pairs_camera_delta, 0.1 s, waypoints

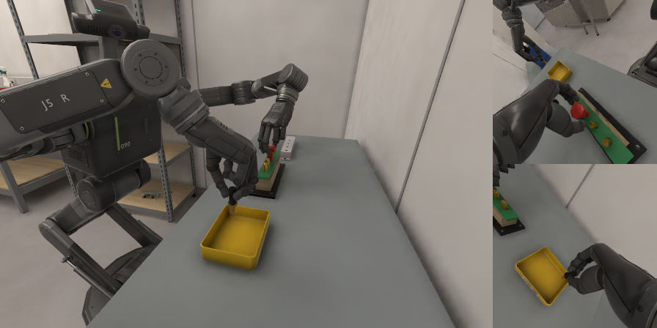R -26 47 410, -1 92 40, 100 -2 7, 5, tips 15 36 124, 24 56 125, 6 55 126, -10 43 56, -22 42 51. L 75 -53 715, 0 92 40, 54 -34 77, 42, tips 15 -18 124, 24 -75 125, 6 -75 126, -10 -40 66, -21 -39 59. Base. Camera 351, 0 -92 -40

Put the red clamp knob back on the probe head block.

R: position x=+0 y=-1 z=+0 rotation rx=+0.3 ry=+0.1 rz=-0.5 grip=-5 thumb thumb_x=+0 thumb_y=+10 thumb_z=-3 index index_x=-1 index_y=-6 index_z=-2 middle middle_x=-1 middle_y=-6 middle_z=-2 ring ring_x=+0 ring_y=+0 ring_z=+0 little little_x=+1 little_y=-1 little_z=+1 | L: position x=+0 y=-1 z=+1 rotation rx=-0.1 ry=-42.5 rz=-18.4 grip=+1 thumb thumb_x=+0 thumb_y=+0 thumb_z=+0 index index_x=+0 index_y=+0 index_z=+0 middle middle_x=+1 middle_y=+0 middle_z=+0 ring ring_x=+0 ring_y=+0 ring_z=-1 little little_x=+0 little_y=+0 little_z=+0
